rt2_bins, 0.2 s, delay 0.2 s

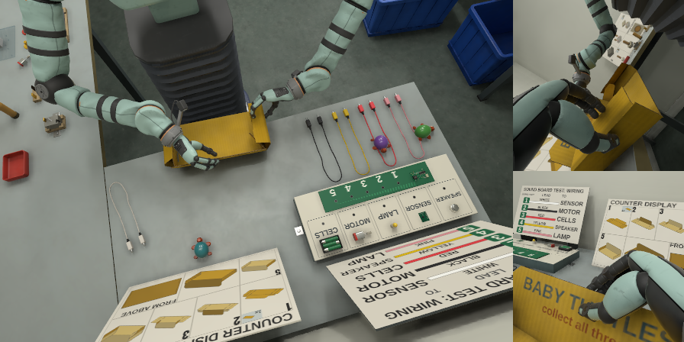R 484 -3 92, 22 70 -68, 96 -3 27, 14, tips 13 18 105, 18 45 106, 4 43 105. L 359 163 49, 23 -58 -78, 4 81 -59, 35, tips 13 -15 105, 18 -62 105, 3 -63 105. Base. Camera 816 71 853, -33 4 -94, 27 96 -6

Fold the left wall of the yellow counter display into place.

0 127 128 123 128 122 128 255 128 133 127 128 126 127 128 126 128 132 128 128 104 129 127 143 128 128 128 128 128 128 128 128 128 128 128 128
